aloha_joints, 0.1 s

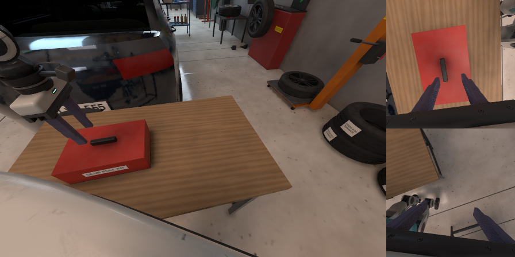R joints -7 114 33 110 -58 104 -148, 336 -380 333, 0 0 -100, 0 -100 0, 128. L joints 97 99 -82 124 98 -102 -34, 296 438 190, 2 0 -100, -87 -50 -1, 60. Torso joints 374. Base. Head 17 49. Camera 144 23 520, 62 19 -76, 30 -96 0
[1.688, 1.724, -1.423, 2.167, 1.704, -1.782, -0.592, 0.47, -0.127, 1.986, 0.585, 1.917, -1.017, 1.810, -2.577, 1.00, 0.374, 0.000, 0.000, 0.000, 0.300, 0.860]

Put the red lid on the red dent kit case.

[1.706, 1.732, -1.385, 2.170, 1.739, -1.836, -0.590, 0.47, -0.127, 1.987, 0.585, 1.916, -1.017, 1.810, -2.578, 1.00, 0.374, 0.000, 0.000, 0.000, 0.298, 0.860]
